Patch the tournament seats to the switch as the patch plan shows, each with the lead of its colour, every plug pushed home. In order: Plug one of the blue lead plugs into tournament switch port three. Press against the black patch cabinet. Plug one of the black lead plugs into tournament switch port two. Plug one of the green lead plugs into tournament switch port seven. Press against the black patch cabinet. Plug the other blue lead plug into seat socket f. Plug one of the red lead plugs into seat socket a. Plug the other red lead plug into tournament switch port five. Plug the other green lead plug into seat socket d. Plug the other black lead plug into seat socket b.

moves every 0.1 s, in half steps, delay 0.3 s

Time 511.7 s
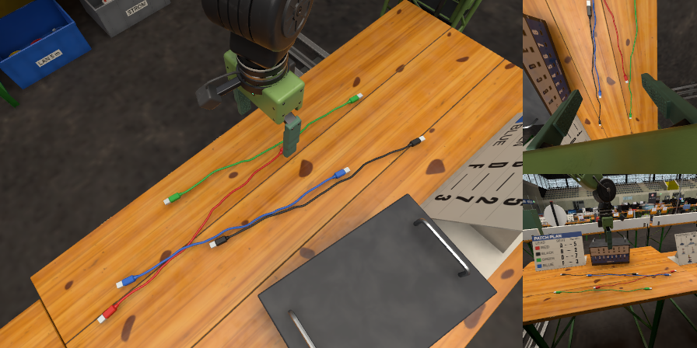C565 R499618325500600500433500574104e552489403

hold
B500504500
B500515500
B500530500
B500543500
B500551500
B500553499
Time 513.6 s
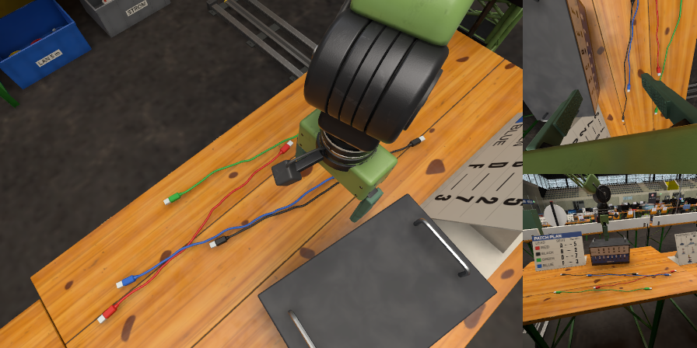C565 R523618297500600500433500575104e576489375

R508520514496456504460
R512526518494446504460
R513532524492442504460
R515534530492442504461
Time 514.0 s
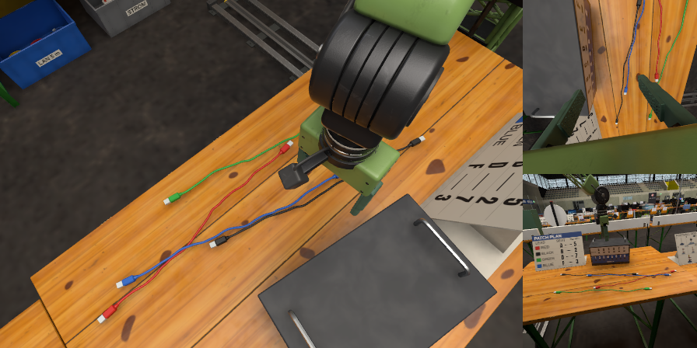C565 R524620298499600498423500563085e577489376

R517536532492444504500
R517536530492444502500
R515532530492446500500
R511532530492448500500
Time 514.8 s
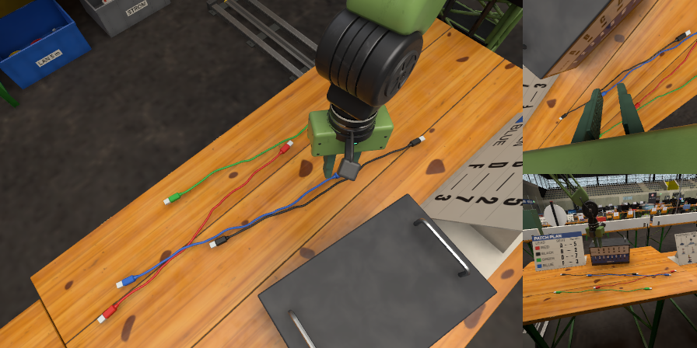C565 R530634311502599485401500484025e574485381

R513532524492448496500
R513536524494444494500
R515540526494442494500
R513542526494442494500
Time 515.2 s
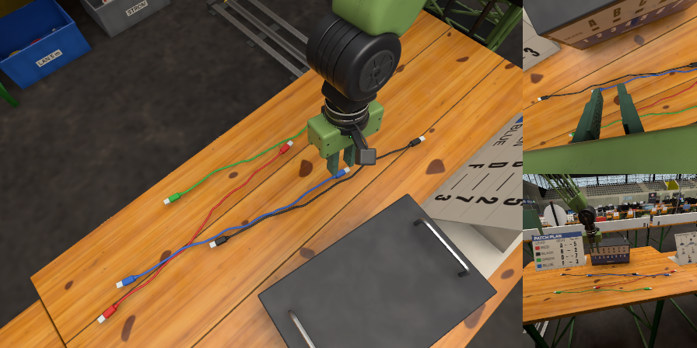C565 R533641316511598482415500448025e570487382

R513544528494442492500
R513544526496440492500
R513544524496440492500
R513544522498442490500
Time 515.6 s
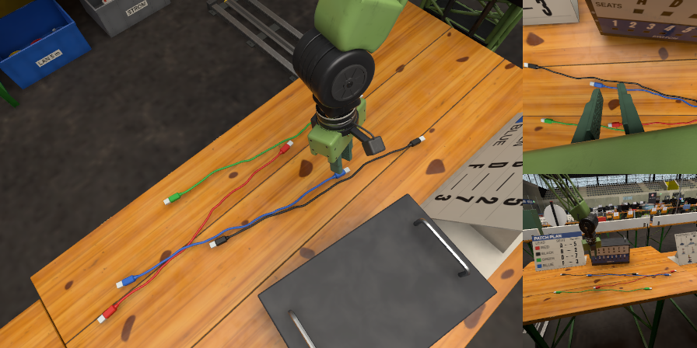C565 R536650322523596485445500416025e564493381

R512546520498442490500
R512548520500440490500
R512548520502442492500
R508548516502448492500
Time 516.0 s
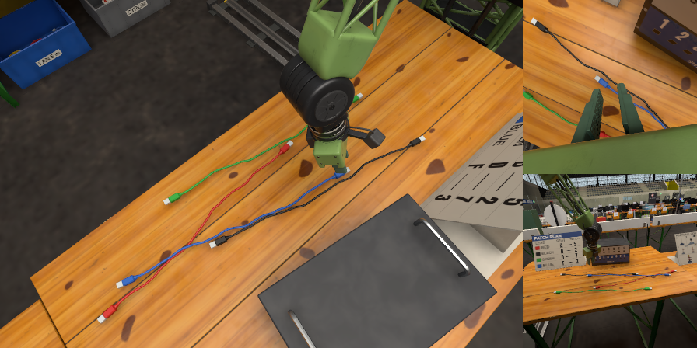C565 R539660327534594496487500401025e559502378

R506548512502454492500
R504540508502468496500
R502528502500484498500
R500514500
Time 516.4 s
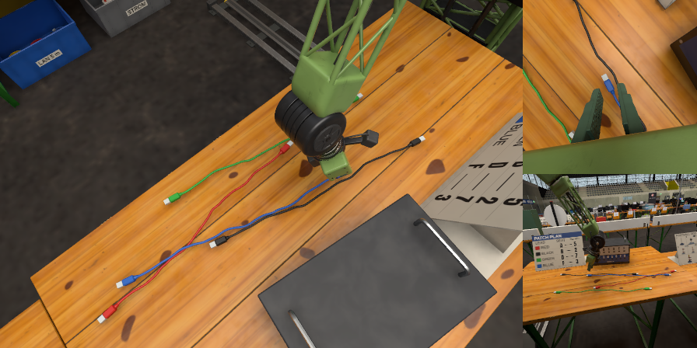C565 R541670331539591512529500404025e556514371

R498508500
R500502500
hold
hold
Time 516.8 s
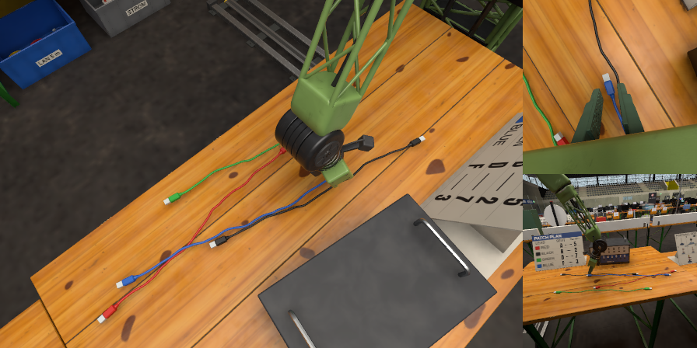C565 R541676331539591517540500408025e555521368

R504512504
R506524508
R504524506
R502516504
R498508508500496500500
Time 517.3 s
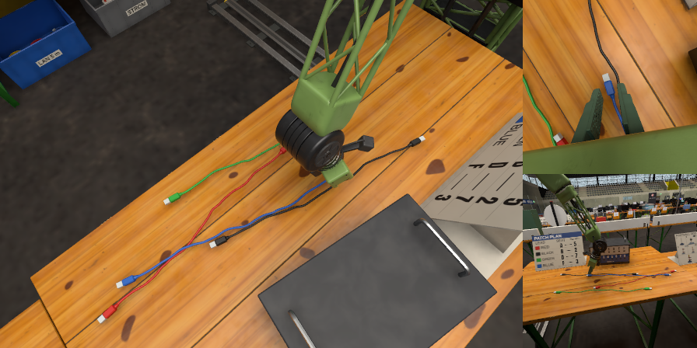C565 R542677331539591516540500408025e555521367

R494506512500494500500
R496508508
R498512504
hold
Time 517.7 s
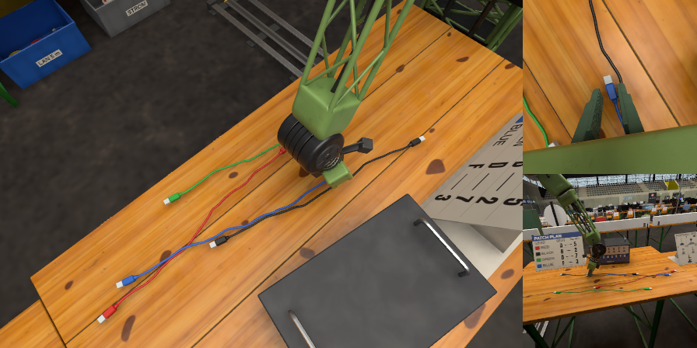C565 R542681333539591517541500409025e554524367

R500502500
hold
hold
R500500500500500500481
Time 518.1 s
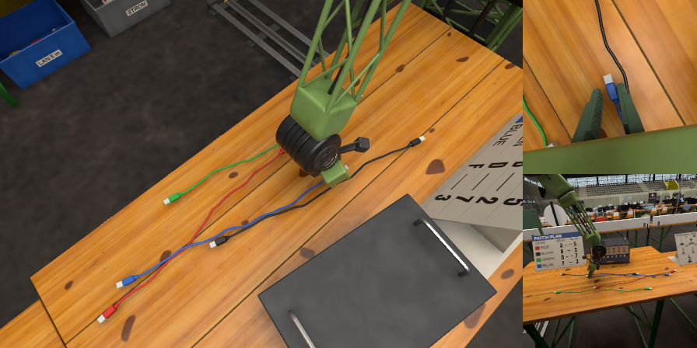C565 R541683334538591517542500409025e553525367

R500500500
hold
hold
R500498500
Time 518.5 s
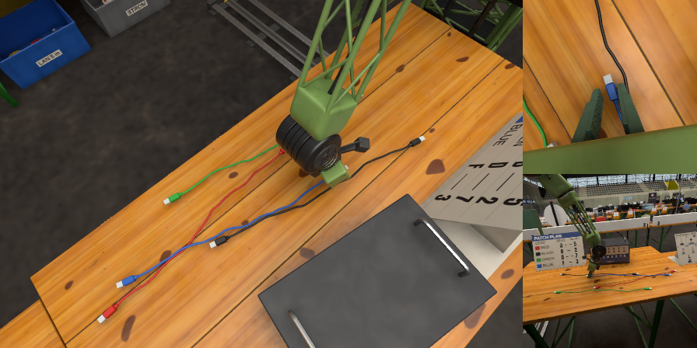C565 R541683334538591517542500409023e553525367

R500488500500502500500
R500472500500504500500
R502456502500510500500
R506448504500514500500
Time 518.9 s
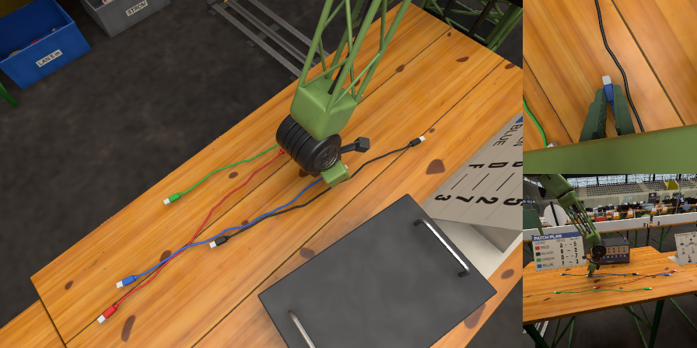C565 R541682334538591517542500409013e553525367

R512452504500516500500
R514464506502514500500
R508482504500508500500
hold
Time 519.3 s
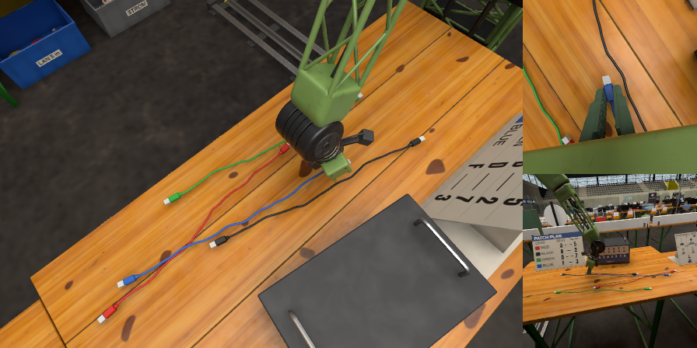C565 R542674334539591515536500407013e554517370

R500500500
hold
R500498498500502500500
R498498490500512500500
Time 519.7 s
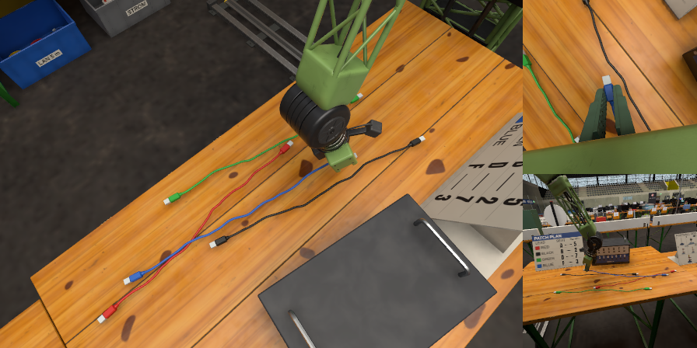C565 R544669335540591512529500404013e556512372

R496496482500526500500
R493494472500540500500
R487496462500550500500
R481500452500554500500
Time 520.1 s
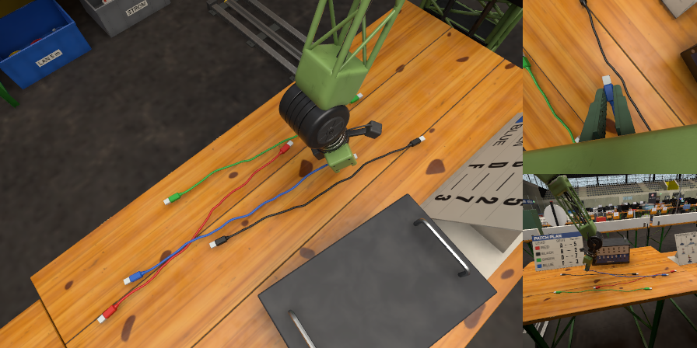C565 R544669334540591511526500403013e556512372

R477502445498554500500
R475502443498554500500
R475502443498556500500
R479504443500556500500
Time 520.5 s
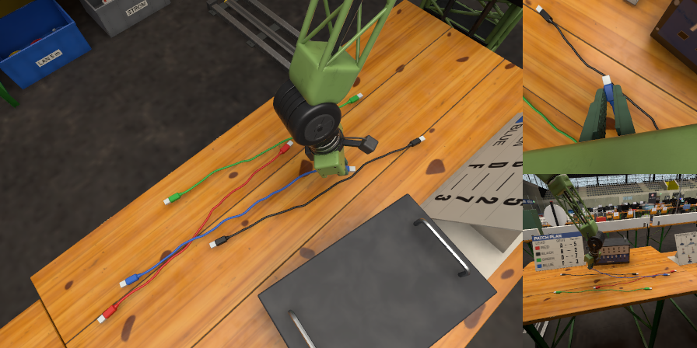C565 R541668327542591497491501400013e554513374

R481504446500554500500
R483504444498554500500
R485504442498554500500
R493506442500546502500
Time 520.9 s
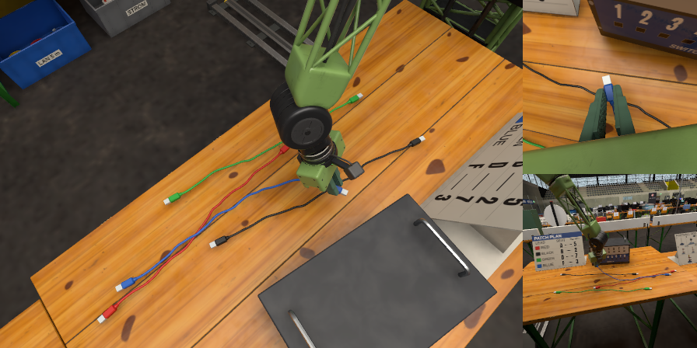C565 R536669314537591480451501413013e553514373

R501506444500534502500
R507504456500518500500
R509502472500506500500
R506500486
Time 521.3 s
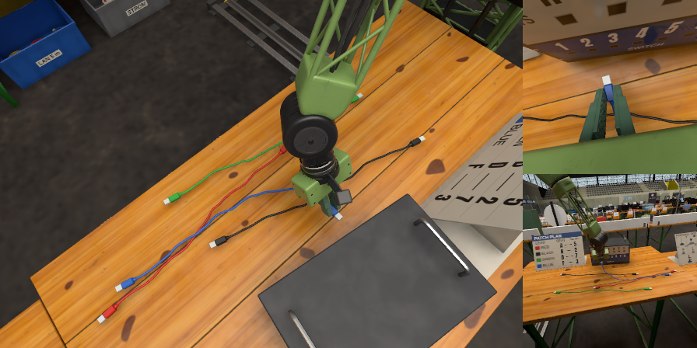C565 R533670302526591467421501438013e556516370

R504498492
hold
hold
hold
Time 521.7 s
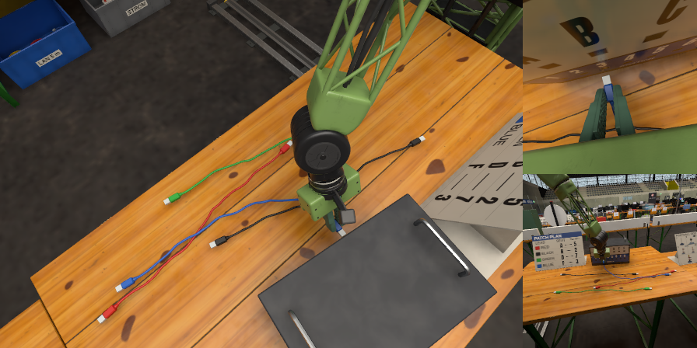C565 R535670295523591465417501445013e559517367

R502498496
R504498490
R504498488
R504500490
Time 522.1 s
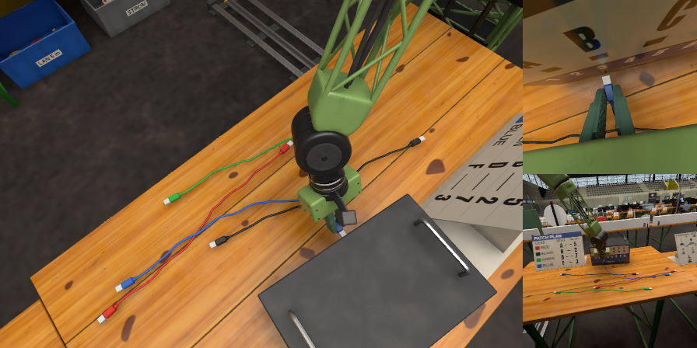C565 R535670295523591465417500445013e559517367

R504500492
R506500490
R508500486
R510500482
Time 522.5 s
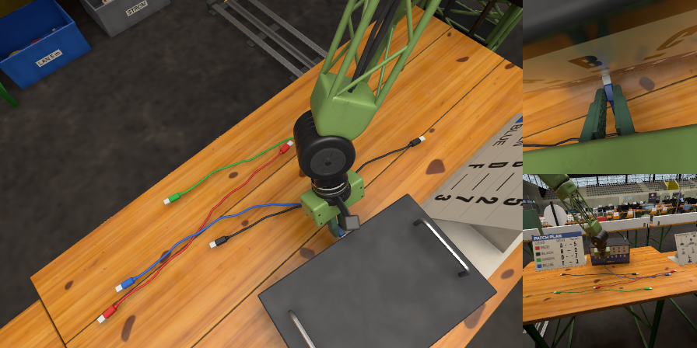C565 R536670292523591465417500445013e560517365

R512500482
R512500480
R508500484
R506500488496500500500
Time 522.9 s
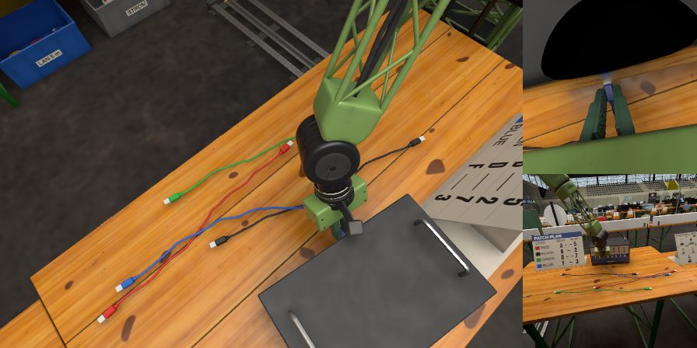C565 R537670291523591466417501445013e561518364

R504500492
R500500496
hold
hold
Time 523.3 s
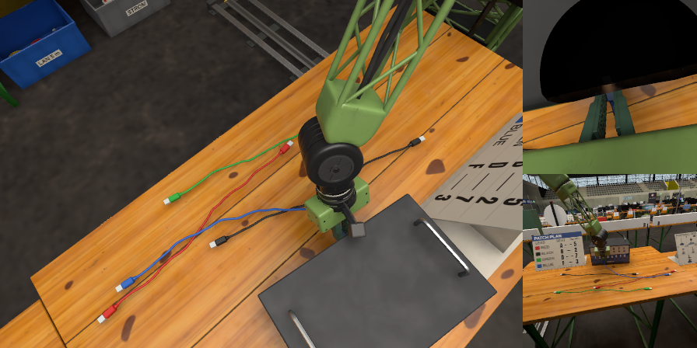C565 R537670290523591466416500445013e562518364

R504500494498500498514
R504500494498500498512
hold
R502500496500500500500
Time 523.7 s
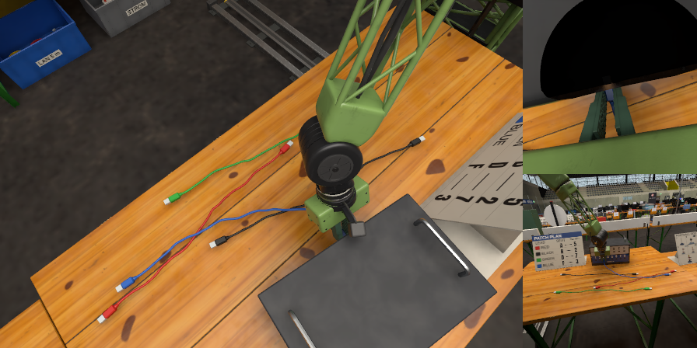C565 R537670290523591465417500445013e562518364

R500498498
R498490502
R494478506498506500500
R480468512500522500500
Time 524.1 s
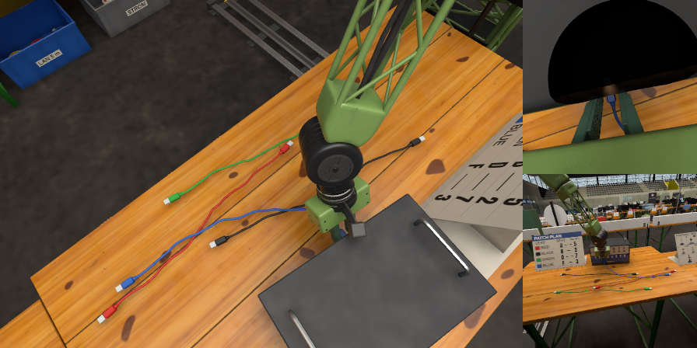C565 R538670290523591465416500445025e562518364

R460462513500538500500
R438470508500548500500
R422482502500554500500
R416492500500556500500
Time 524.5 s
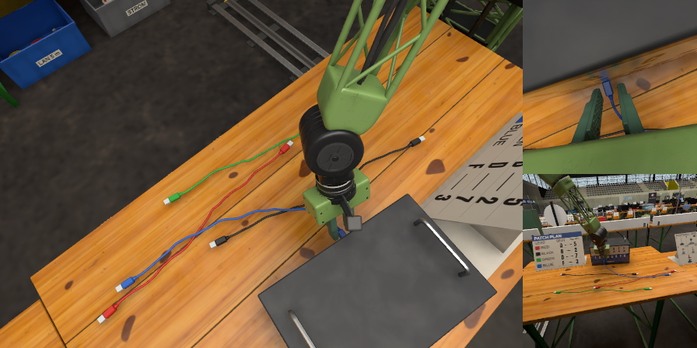C565 R535664291519591463411500455025e562514366

R416496500500556500500
R420498498500552502500
R424504498500550502500
R436506496500544502500
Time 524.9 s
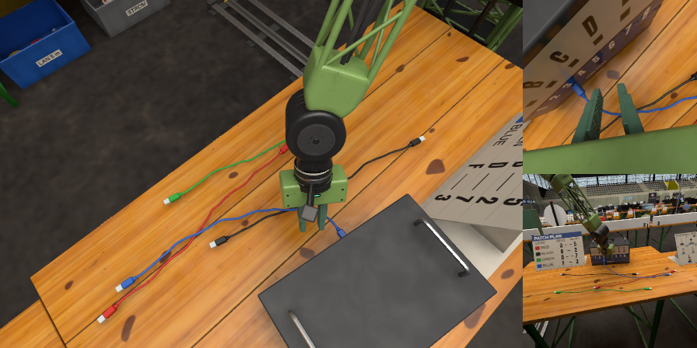C565 R518661292503591458400501494025e559511371

R448506497500534502500
R456506497500530500500
R458506497500528500500
R460508499500526502500
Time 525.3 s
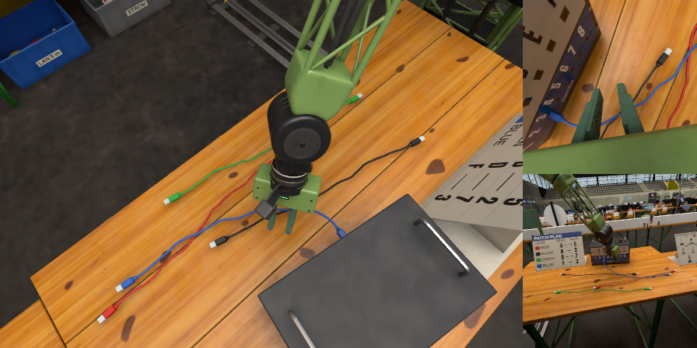C565 R503661292488591460404500529025e556513371

R462508499500526502500
R464510499500524500500
R464510499500524500500
R464510499500524500500
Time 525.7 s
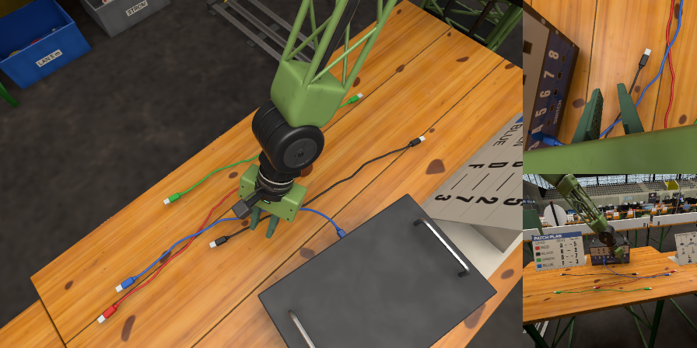C565 R494663291480591463412500548025e554517370

R464512501500526500500
R464512501500526502500
R464512501500526502500
R464510501500526500500
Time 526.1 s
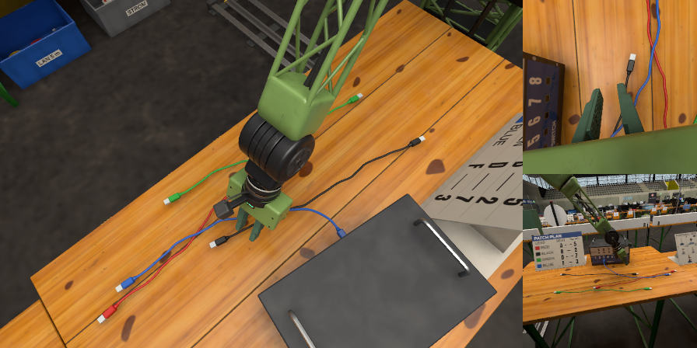C565 R486665291474591467423500563025e552521369

R462518501500530500500
R460526499500534500500
R466532499500532500500
R480530502500522502500
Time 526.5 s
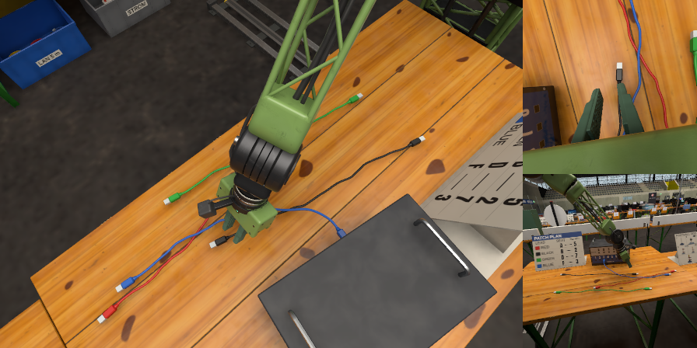C565 R478668291468591474437500578025e550527368

R494524500500512502500
R500514500500506500500
R500506500
hold
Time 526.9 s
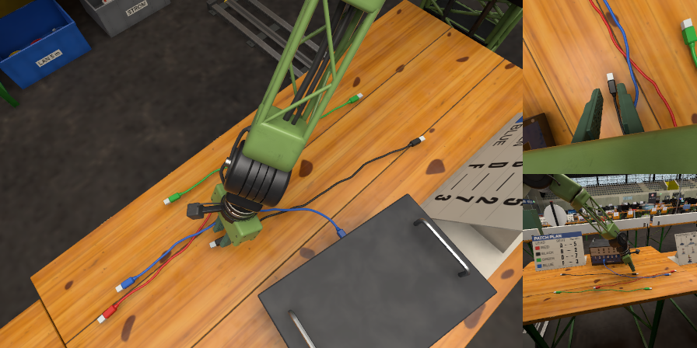C565 R472674291463591480453500588025e548535365

hold
hold
hold
R496512498
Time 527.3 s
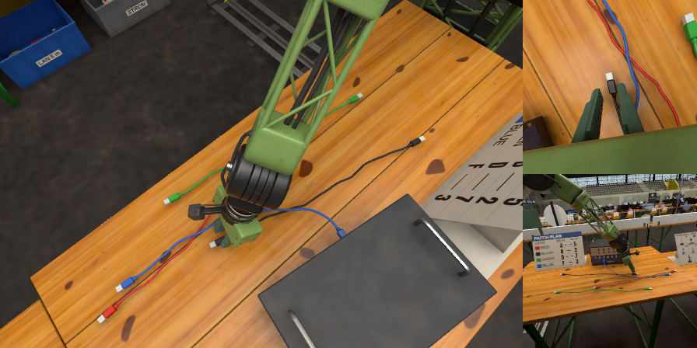C565 R472676291463591481455500589025e548537364

R492522498
R492528500
R494524500
R496518500
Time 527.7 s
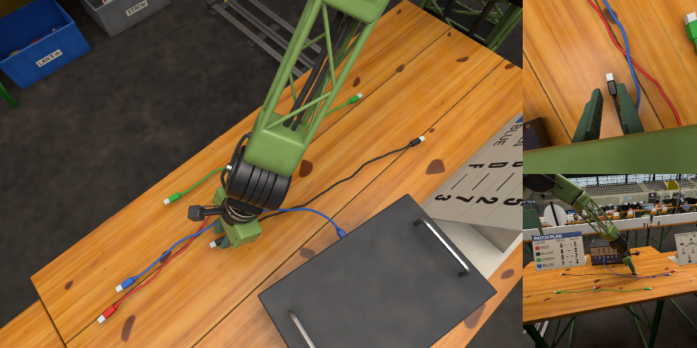C565 R472677291463591481455500589025e548538364

R498510500
R500504500
hold
hold
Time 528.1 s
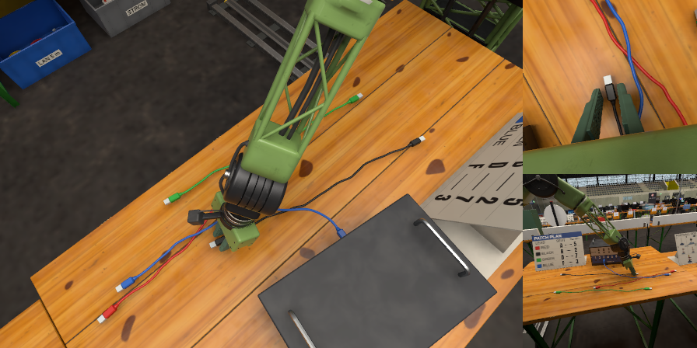C565 R471682291463591481455500589025e547542363

hold
R500500502500500500482
hold
hold
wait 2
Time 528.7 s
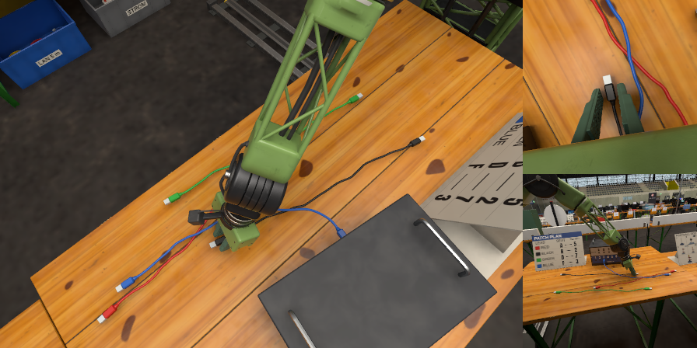C565 R471682291463591481455500589025e546543363

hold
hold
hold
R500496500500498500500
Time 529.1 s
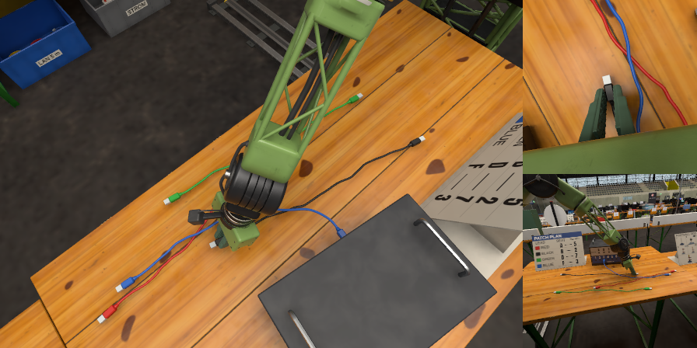C565 R471682291463591481455500589013e546543363

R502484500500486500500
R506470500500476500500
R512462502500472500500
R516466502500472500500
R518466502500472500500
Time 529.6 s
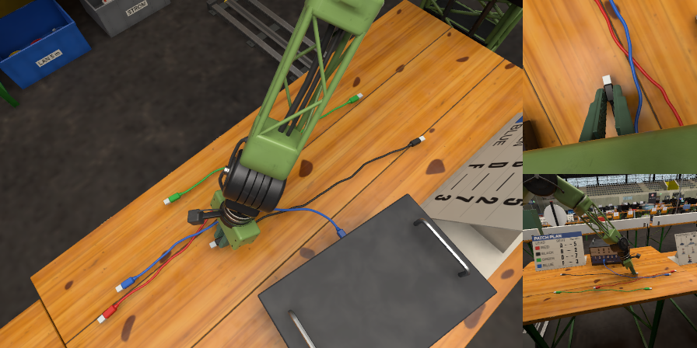C565 R471680291464591479449500586013e546541364

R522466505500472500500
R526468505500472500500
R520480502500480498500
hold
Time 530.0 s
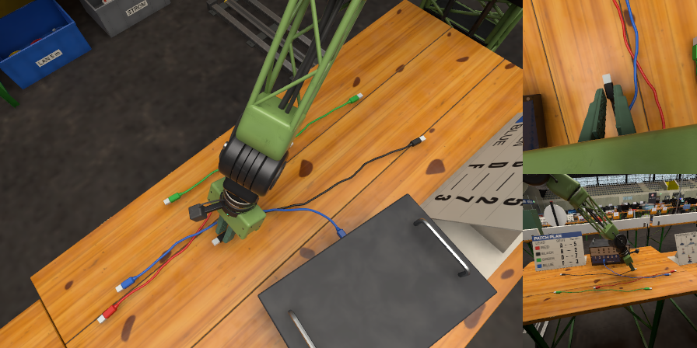C565 R474672292469591471432500573012e547533368

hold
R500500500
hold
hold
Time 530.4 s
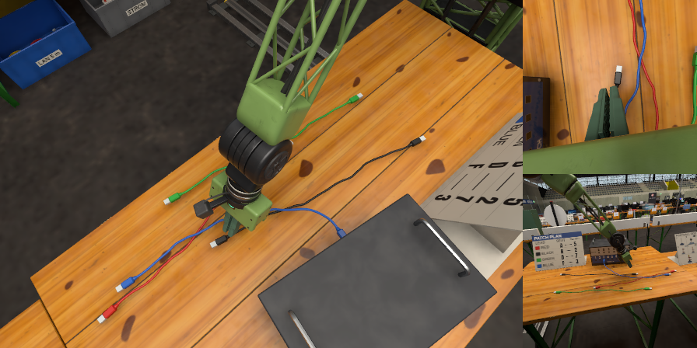C565 R478669292473591468424500565004e547527370

R494504500500512500521
R488508498500522500500
R486512496500526500500
R482514498500528500500
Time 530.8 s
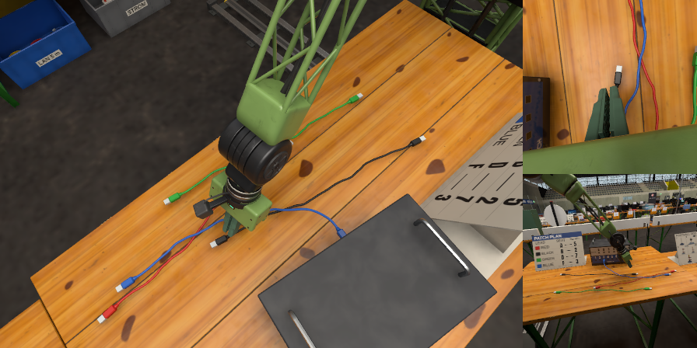C565 R477669292473591468425500566004e547527370

R480514498500530502500
R484516498500528502500
R492518498500520500500
R496520502500510500500
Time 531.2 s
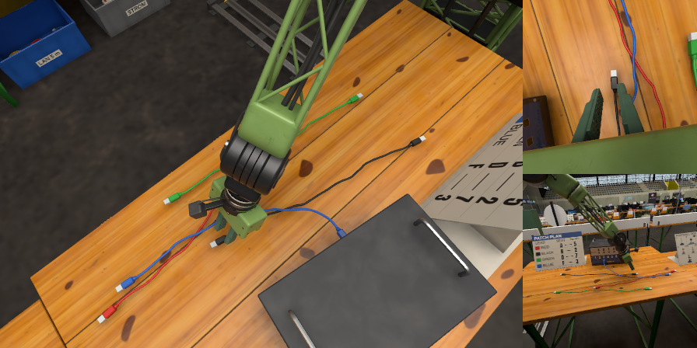C565 R474671292467591475440500580025e548531368

R498514500500504500500
R500504500
hold
R500500500
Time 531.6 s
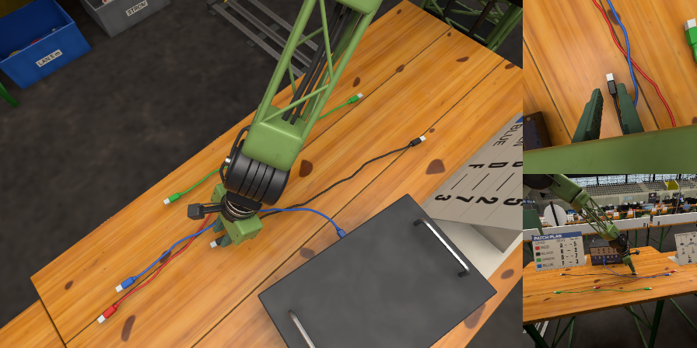C565 R472675292464591479450500587025e548536365

hold
hold
R496512500
R492524500
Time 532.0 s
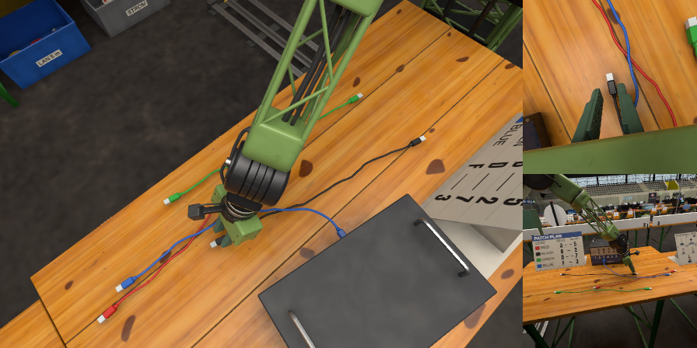C565 R472676292464591479450500587025e548536365

R492530498
R496524498
R500518500
R500512502
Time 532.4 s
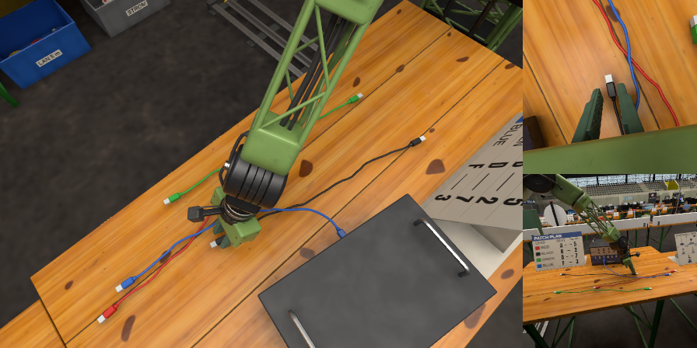C565 R471679291464591479450500587025e547539365

hold
hold
hold
R500500500500500500482
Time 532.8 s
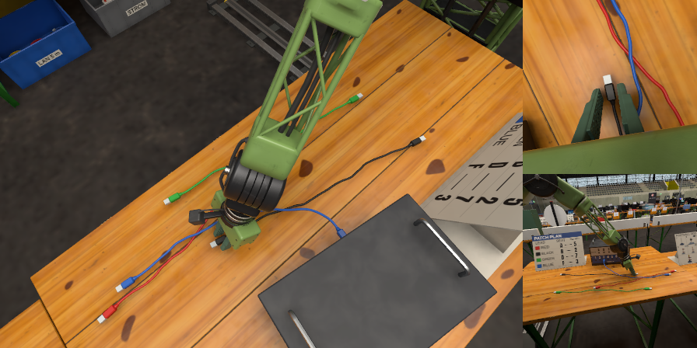C565 R471682291464591479450500587025e546542364

hold
hold
hold
hold
hold
